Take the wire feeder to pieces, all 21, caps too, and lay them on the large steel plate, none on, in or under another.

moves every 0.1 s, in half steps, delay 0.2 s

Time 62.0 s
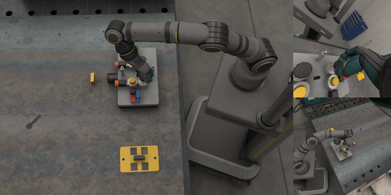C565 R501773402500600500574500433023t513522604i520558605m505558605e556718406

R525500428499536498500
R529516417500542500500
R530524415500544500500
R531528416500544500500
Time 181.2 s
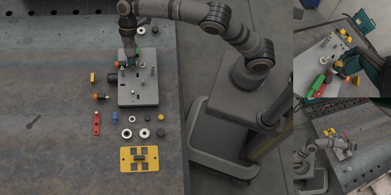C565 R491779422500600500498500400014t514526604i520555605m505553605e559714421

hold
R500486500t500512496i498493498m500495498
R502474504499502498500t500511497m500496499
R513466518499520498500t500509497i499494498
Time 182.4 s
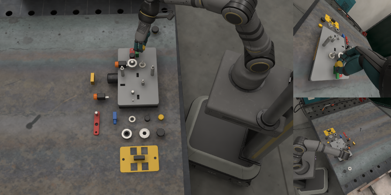C565 R502777437500600500441500419015t513526605i520554605m505553605e576701422

R548554563501574497500
R541558554501562497500e512494497
R532558540502548499500
R518554524500528500500
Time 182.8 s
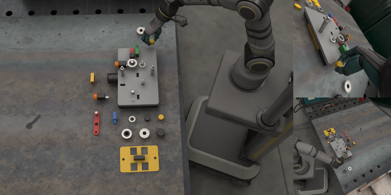C565 R512785450500600499409499459015t513526604i520554605m506553605e586697422

R509548514500514500500
R503538505
R501526502
R500514500
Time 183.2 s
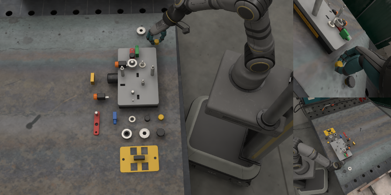C565 R516795455500600499402500480015t513526604i520554605m506553605e583698422

R500506500
hold
hold
hold
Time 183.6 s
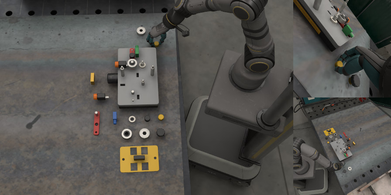C565 R516799455500600499402500481015t513526604i520554605m506553605e581699423

hold
R498500501
R497500499
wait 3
R501502502t500507498i499495499m500497499
Rt500503500i500498500m500499500
Rt500499500i500501500m500501500
Rt500499500i500501500m500501500
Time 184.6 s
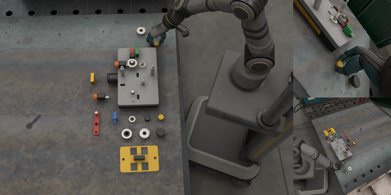C565 R516799455500600499402500480015t513526604i520554605m506553605e581699423

R500500500t500498500i500502500m500502500
R500496500t500497500i500502500m500503500
R500484500t500493500i500506500m500506500
R498468501500502500500
R488448493500510500500t500496500i500502500
R476434483500518500500
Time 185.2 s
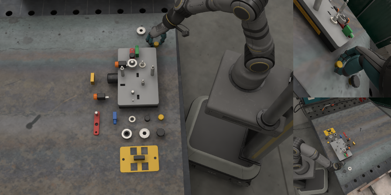C565 R516798455500600499402500481023t513522605i520558605m506557605e582699423

R462432467500528500500i500499500
R453438458502536499500
R445446451500542500500
R443454450500544500500
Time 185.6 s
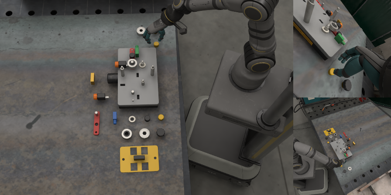C565 R512788452500600500400500490030t513518605i520560605m506561605e589696420

R441460451498544501500
R442466452500544500500
R444474452500542500500
R447482454501540502500
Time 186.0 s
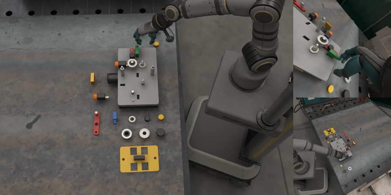C565 R503779443501600500401501517030t513518605i520560605m506561605e592695416

R456496463501536502500
R467508472501528502500
R480512485
R490506494e489508481
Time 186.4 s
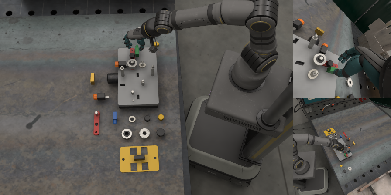C565 R493775435501600500409500540030t513518605i520560605m506561605e587696409

R498502501498502501500
hold
hold
R501512502
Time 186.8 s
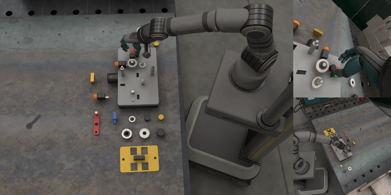C565 R490777432500600500412500547030t513518605i520560605m506561605e584698405

R501526502
R501536502
R502534504
R502528504
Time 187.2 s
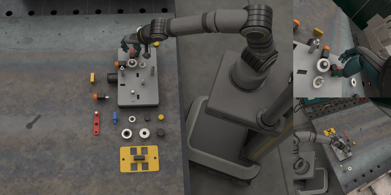C565 R490779432500600500412500547030t513518605i520560605m506561605e583698405

R501522502
hold
hold
hold
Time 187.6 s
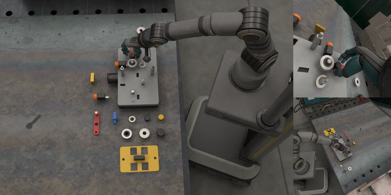C565 R491785432500600500412500547030t513518605i520560605m506561605e581699404

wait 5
Rt500506500i500495500m500495500
hold
Ri500494500m500495500
Rt500505500i500494500m500495500
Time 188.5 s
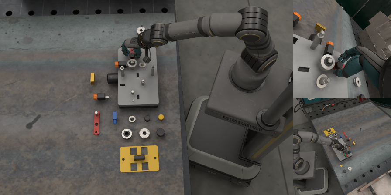C565 R491785432500600500412500547028t513519605i520560605m506560605e581700404

Rt500505500i500494500m500495500
Rt500499500i499498500m500495500
Rt500502499i499497499m500499499
Rt500511497i499494498m500496498
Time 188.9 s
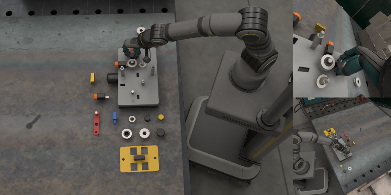C565 R490785432500600500412500547017t513524605i521553606m506553606e581700404

Rt501520494i499490497m499493497
Rt502521493i498490497m499492497
R499498503i498489496m499492496
R499496503t502520493m500491496
R500494504
R499492503t502522491i497488496m500491496
R499490503
R499486503
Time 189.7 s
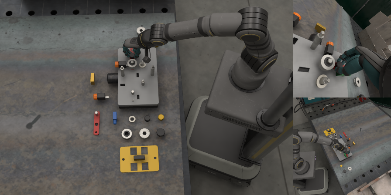C565 R490785432500600500412500547014t513525605i521552605m505552605e581700404

Rt502522492
hold
R501500502
hold
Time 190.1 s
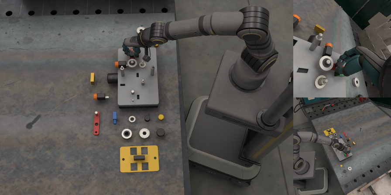C565 R490783433500600500412500547014t513526604i520552606m505552605e581699404

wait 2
R501486502t502520493i498489496
R503472505t501518494i499490497m500492497
R512462521t501516495i499491497m500493497
R524464542500502500500t501515495
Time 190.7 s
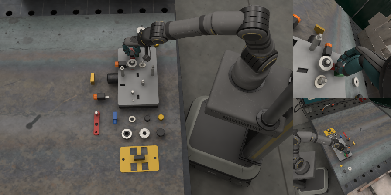C565 R490782433500600500412500547014t513525604i520552606m505552605e582699404

R539486572t501514496i498492498m499494498
R549514589i498493498
R547542588500502500500t502513497
R541560576
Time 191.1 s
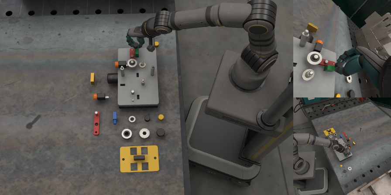C565 R495777441500600500412500548014t512525604i521552606m505553605e586697409

R528568553m500495498
R519570535t501512496
R510562517
R504554509
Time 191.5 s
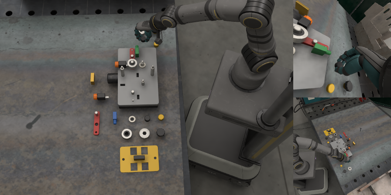C565 R502788454500600500412500548014t513525605i520552606m505552605e585697414

R502540504
R501528502
R500514500
hold
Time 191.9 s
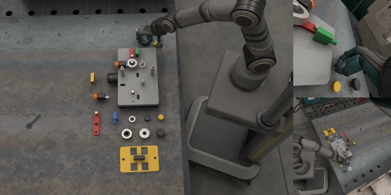C565 R503798455500600500412500548014t512525604i520552606m505552605e580699417

hold
R500500500t501509498i499495499m500496499
R500502500t500503499i500498499m500499499
Rt500499500i500501500m500501500
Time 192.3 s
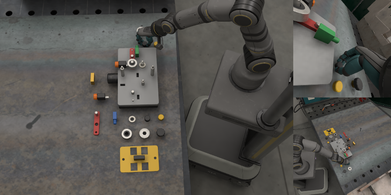C565 R503799455500600500412500548014t512525604i520552606m505552605e579699418

R499500503t500499500i500501500m500501500
R499498503t500498500i500502500m500502500
R499494503t500498500i500503500m500503500
R500484500t500495500i500508500m500506500
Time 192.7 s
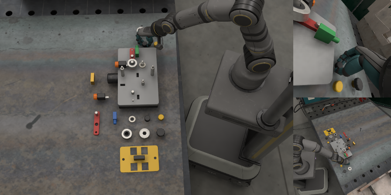C565 R503799455500600500412500548018t512523605i521553606m505554605e579699418

R499470498t500490500i499512500m500511500
R497452495500504500500t501488500i499513499m500513500
R493438486500508500500
R485428463500514500500
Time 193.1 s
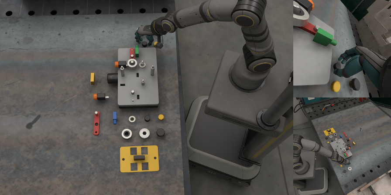C565 R503795455500600500412500548033t512516605i520562606m505562605e580699417

R476428441499522498500t500498500i500502500e523494442
R470434423500528500500
R467444416502532499500
R467456416502532499500
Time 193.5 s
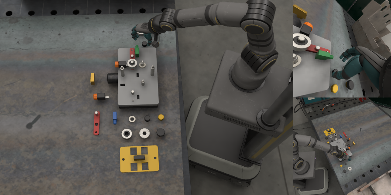C565 R500783447500600499418500557047t513509605i520569605m505569605e585697409

R468466420500530500500
R471480430500528500500
R474492437500524500500
R479506450500518500500
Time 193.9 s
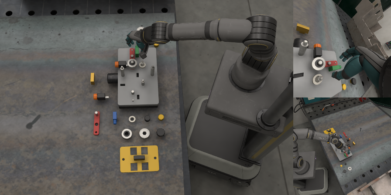C565 R494775432500600500430500572047t513509605i520569605m505569605e585699397

R485516465500514500500
R493514481
hold
hold
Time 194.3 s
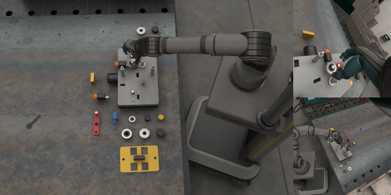C565 R491776424500600500439500580047t513509605i520569605m505569605e582704388

R499500503
hold
R499502503
R499514503
R499526503
R499534503
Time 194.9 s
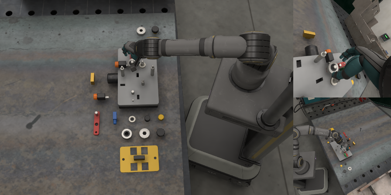C565 R491777423500600500440500580047t513509605i520569605m505569605e581705387

R500536500
R501530502498500501500
R501522502
R501512502
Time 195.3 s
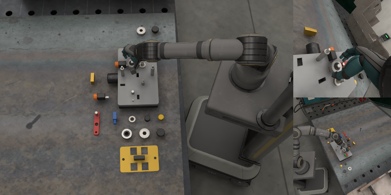C565 R490782423500600500440500580047t513509605i520569605m505569605e579706386

hold
hold
hold
Rt500503500i500497500m501497500
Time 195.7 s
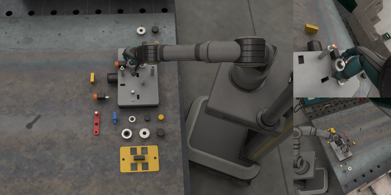C565 R491785423500600500440500580047t513509605i520569605m505569605e578707385

Rt500506500i500495500m501495500
Ri500495500
Ri500495500m500495500
Rt500504500i500495500m500495500
R499500503t500499500i500495500m500495500
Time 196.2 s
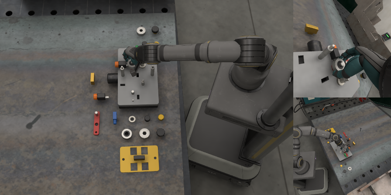C565 R491785423500600500440500580038t513514605i520565605m506565605e578707385

Rt500499500i500495500m500499500
Rt500505499i500499500m500498499
Rt501514497i500497499m499496498
Rt502521495i499494498m499492497
R501498502i499492498
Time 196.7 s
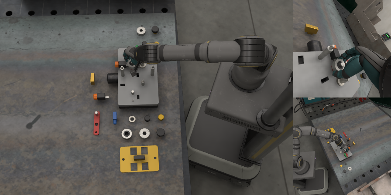C565 R490785423500600500440500580035t513513605i520561605m506562605e578707385

R501488502t501519496i499490498m500490498
R501476502
R499464503
R500460504
